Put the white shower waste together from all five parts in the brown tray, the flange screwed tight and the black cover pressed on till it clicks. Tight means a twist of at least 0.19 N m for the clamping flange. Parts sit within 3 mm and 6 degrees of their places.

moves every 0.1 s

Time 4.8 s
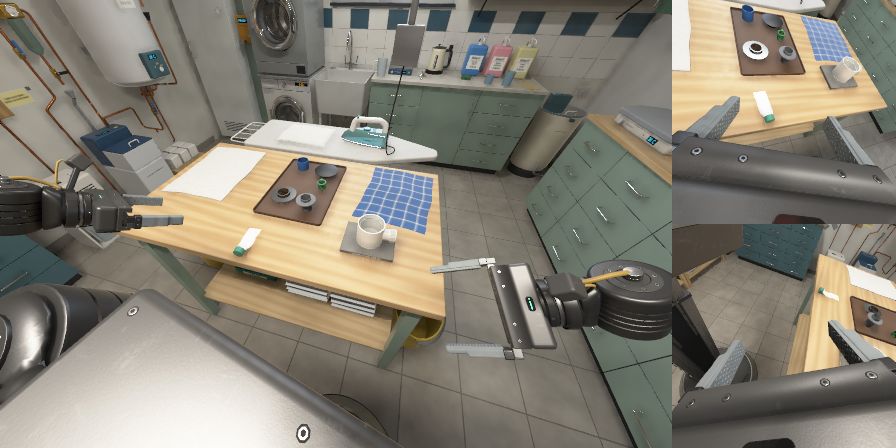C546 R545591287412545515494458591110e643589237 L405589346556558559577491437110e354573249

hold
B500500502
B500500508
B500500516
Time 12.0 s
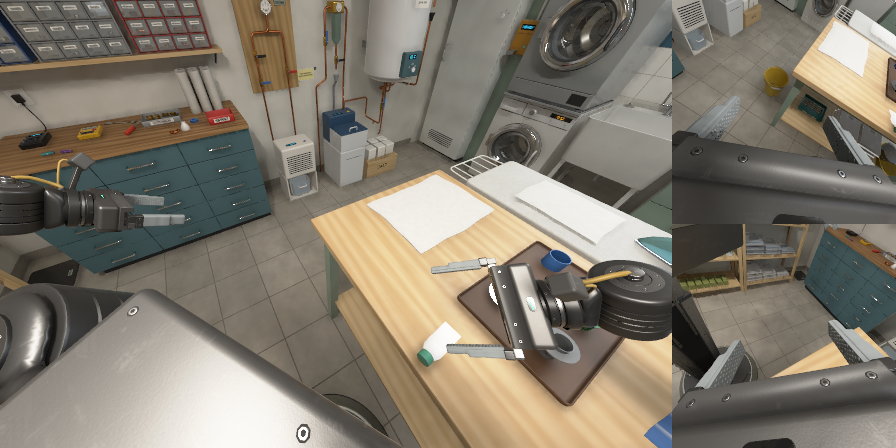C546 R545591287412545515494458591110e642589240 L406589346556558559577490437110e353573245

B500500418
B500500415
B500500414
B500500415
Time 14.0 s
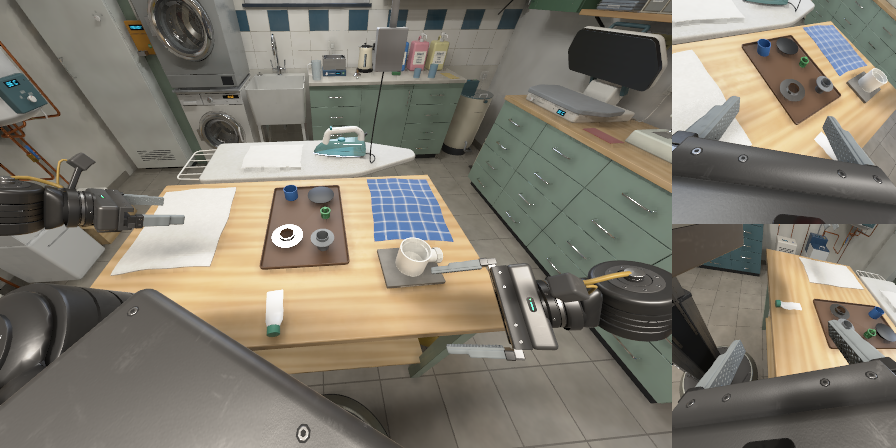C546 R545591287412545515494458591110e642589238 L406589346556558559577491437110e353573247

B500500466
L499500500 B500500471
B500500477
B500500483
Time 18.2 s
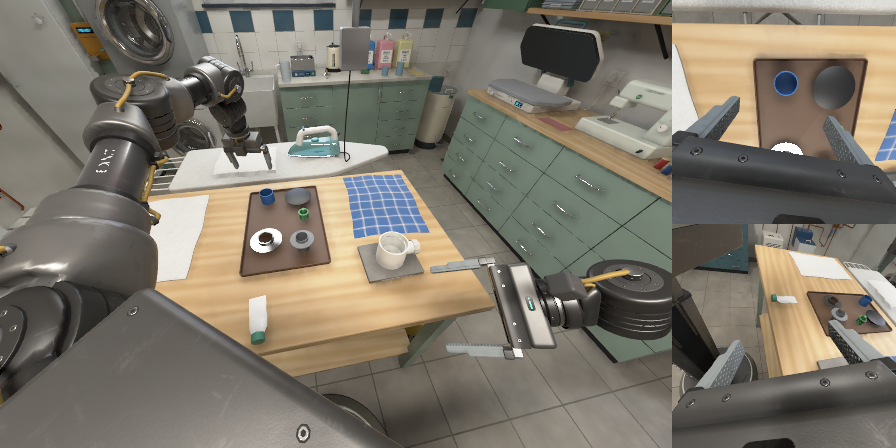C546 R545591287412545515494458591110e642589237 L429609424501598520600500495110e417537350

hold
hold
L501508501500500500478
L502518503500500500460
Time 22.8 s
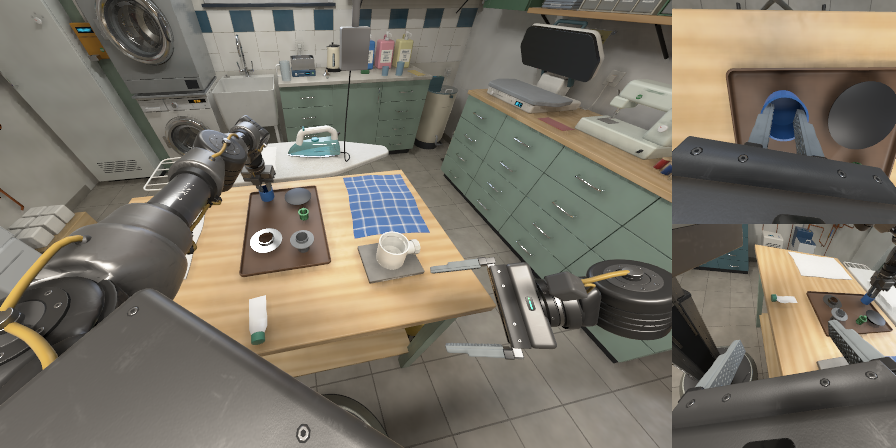C546 R545591287412545515494458591110e643589236 L431641432501598521600500494028e438563355

L501454498
L506456495500499500500
L512466491
L510480493
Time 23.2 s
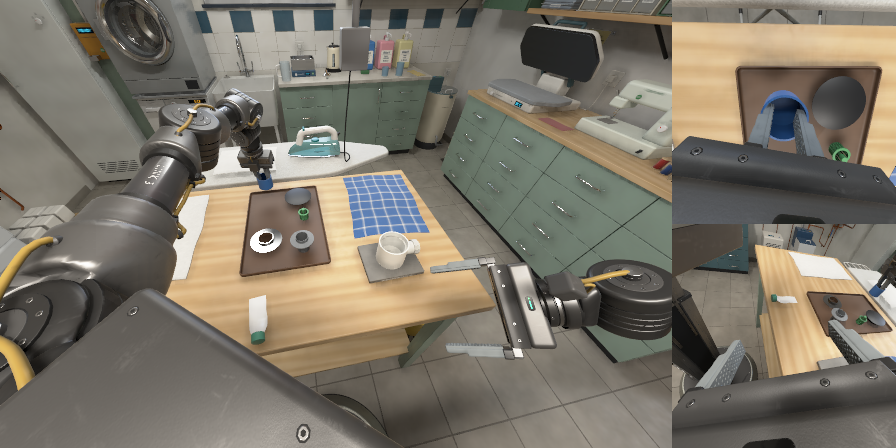C546 R545591287412545515494458591110e642589237 L434626430501598521600500495028e431550355

hold
hold
hold
hold
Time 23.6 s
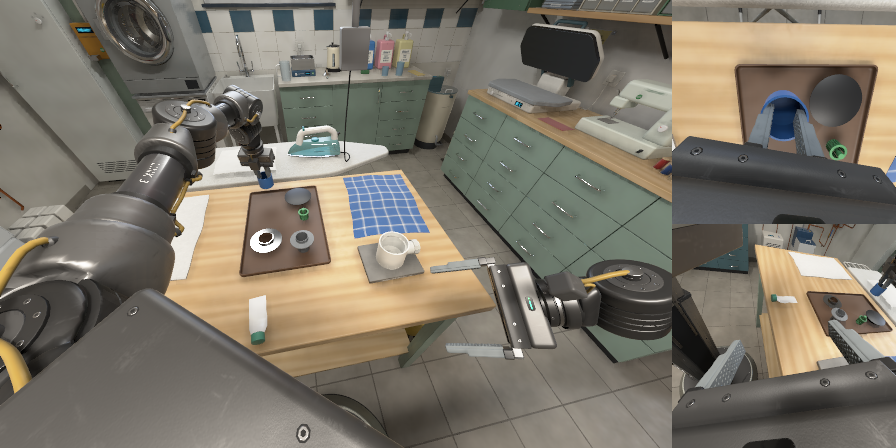C546 R545591287412545515494458591110e642589236 L434625430501598521600500495028e430548354

hold
L510498492500503500500
L522496485500507500500
L535493477500511500500
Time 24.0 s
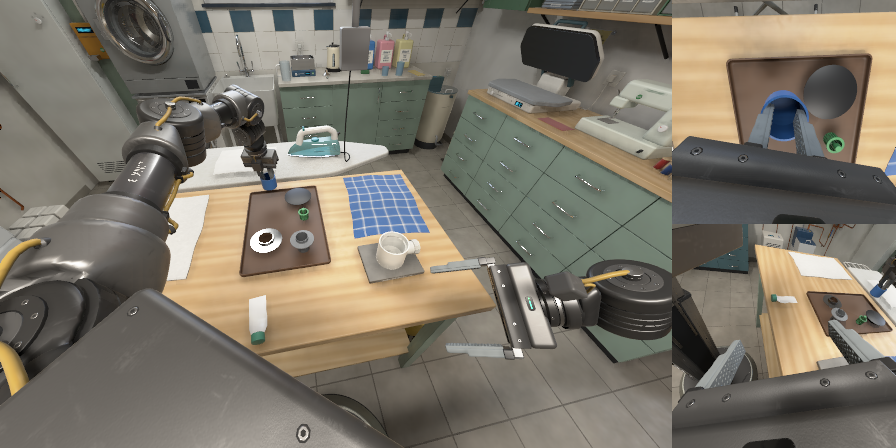C546 R545591287412545515494458591110e643589236 L440624426502598521599500489028e425547353

L542492472500513500500
L547491469500513500500
L549492469500514499500e494487497
L548492469499514499500
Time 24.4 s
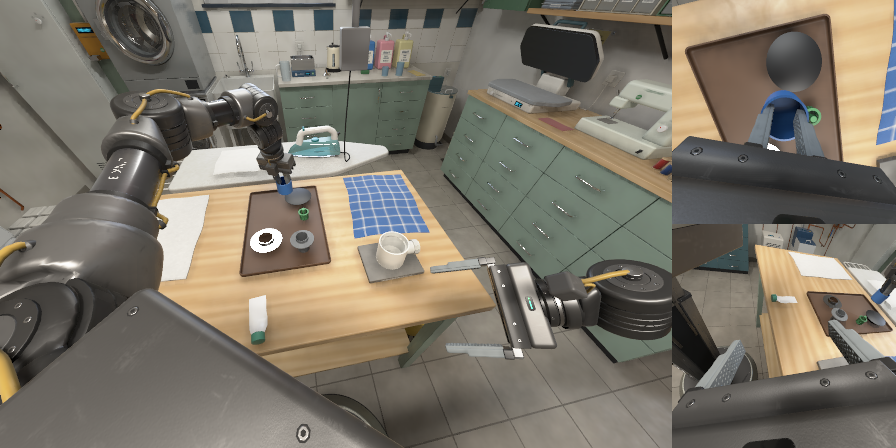C546 R545591287412545515494458591110e642589237 L458621414506598521596500471028e419543352

L548493468499514500500
L548494468499514500500
L549494468500514500500e513490502
L548495468499514499500e516487502
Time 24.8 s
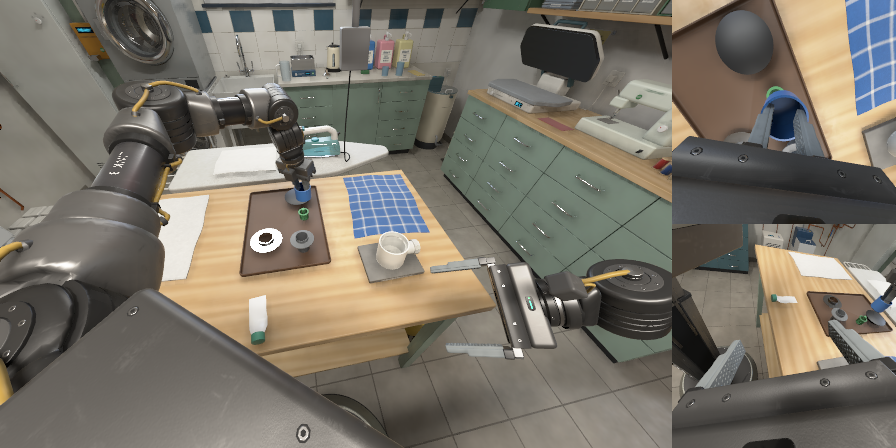C546 R545591287412545515494458591110e643589237 L477619402509598519589501454028e423539352

L549496468499514500500e521489503
L547499468499514500500e524494504
L548499468500514500500
L548500468500514499500
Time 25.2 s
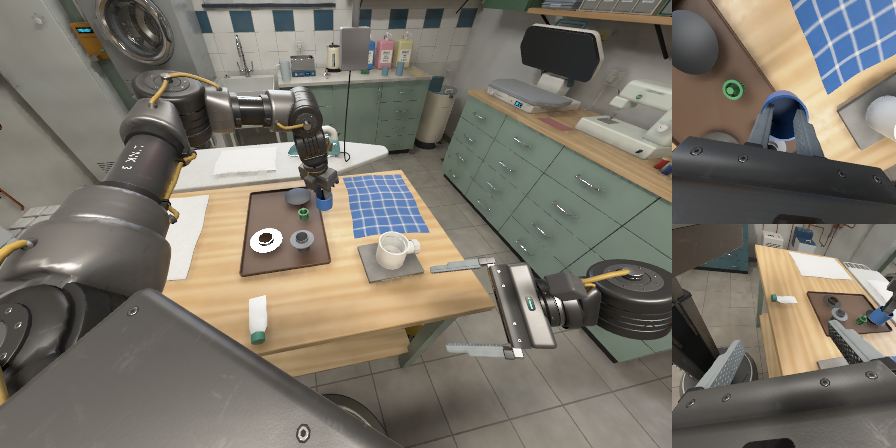C546 R545591287412545515494458591110e642589237 L495618389512598516578501438028e431536354

L548500468500514499500
L548501468499514500500
L548501468499514500500
L548501468500514500500
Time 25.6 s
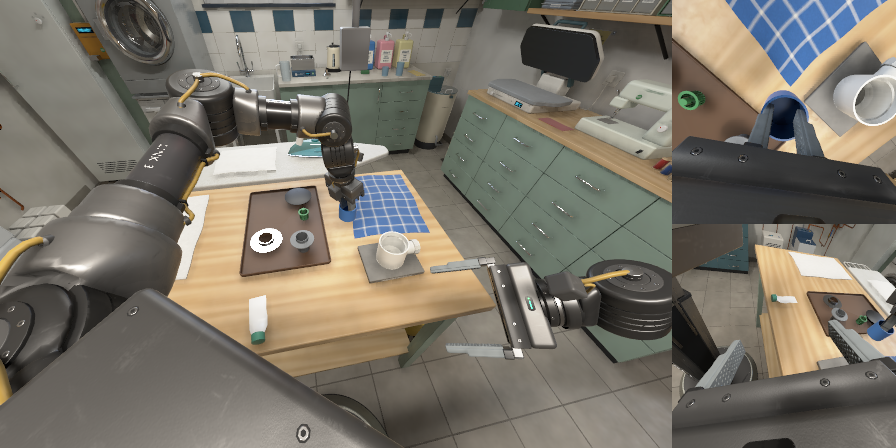C546 R545591287412545515494458591110e642589237 L514619376515598513565500424028e444536355

L548501468500514500500
L548500468500514500500e542495496
L547501469500514500500
L547500469500514499500
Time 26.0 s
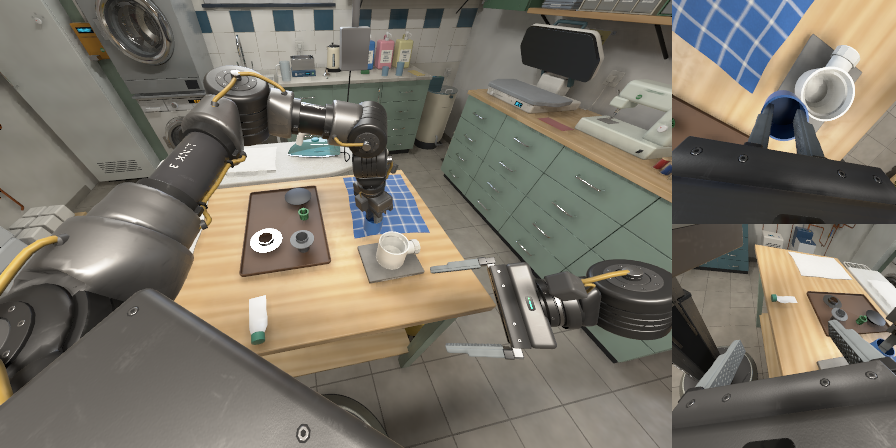C546 R545591287412546515494458591110e642589237 L531619365517598511551501414028e460535353

L546501469500513499500
L538500474500511500500
L527500481500508500500
L514500490
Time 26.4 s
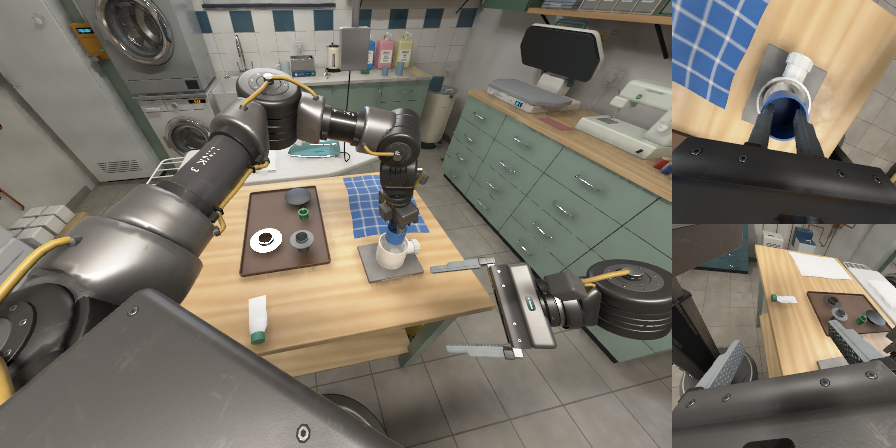C546 R545591287412545515494458591110e642589237 L546619355519598508537500407028e474535350

hold
hold
hold
hold
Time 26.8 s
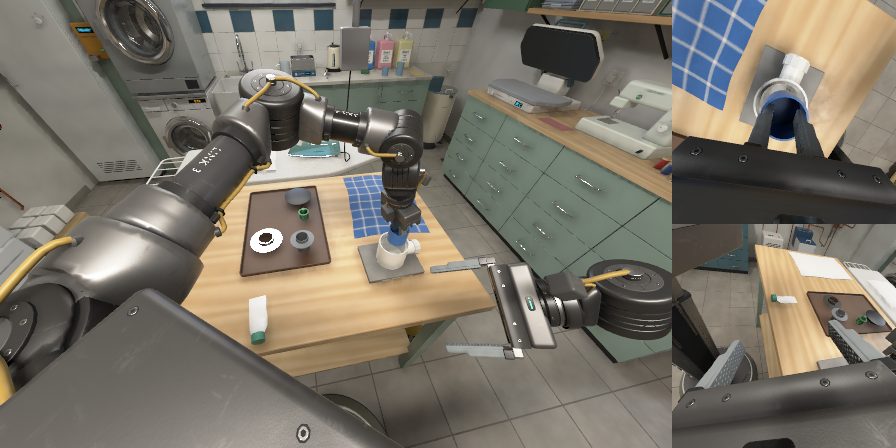C546 R545591287412546515494458591110e643589237 L547619354519598508537500407028e475535350

L499509500500501500500
L498520501
L497533502
L499538501
